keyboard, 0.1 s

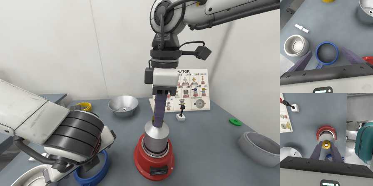R 58 212 231, 0 100 0, -15 0 -99, 36. L -178 357 187, -31 89 34, 73 0 68, 128. Base. Camera 1207, 0 46 89, 100 0 0

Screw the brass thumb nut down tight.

R> z15
